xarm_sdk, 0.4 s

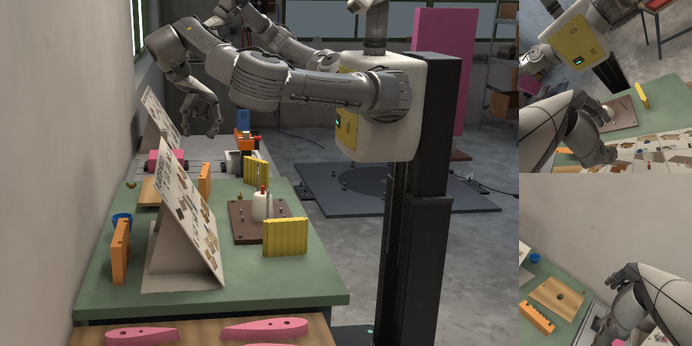R 518 -359 1245, 0 0 -100, 100 0 0, 104, tips 9 -10 133, 25 112 135, 7 113 135, -11 113 131. L 546 120 1117, 13 5 -99, 93 35 13, 45, tips 14 -20 134, 25 -81 135, 7 -82 135, -11 -44 71. Base. Camera 564 1466 1448, -12 -94 -31, -99 12 1
right.set_servo_cartesian([517.7, -359.0, 1245.0, -179.9, 0.0, 90.0])
right.set_gripper_position(850)
right.move_thumb(8.8, -9.9, 133.1)
right.move_index(24.9, 112.2, 134.9)
right.move_middle(6.5, 112.7, 135.3)
right.move_ring(-11.4, 113.1, 131.3)
left.set_servo_cartesian([545.5, 119.7, 1117.1, 172.3, 0.0, 110.8])
left.set_gripper_position(370)
left.move_thumb(13.6, -20.3, 133.8)
left.move_index(25.3, -81.4, 135.3)
left.move_middle(6.9, -81.8, 135.3)
left.move_ring(-10.8, -43.5, 71.2)
base.move(0.0, 0.0, 0.0)

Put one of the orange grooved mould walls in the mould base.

right.set_servo_cartesian([517.5, -359.4, 1244.9, -179.9, -0.1, 90.0])
left.set_servo_cartesian([630.0, 179.0, 1113.4, 165.7, -0.4, 102.1])
left.set_gripper_position(371)
left.move_thumb(13.7, -19.9, 133.6)
left.move_index(25.3, -81.6, 135.3)
left.move_middle(6.9, -81.5, 134.9)
left.move_ring(-10.8, -42.8, 71.3)
base.move(0.1, 0.1, 0.0)
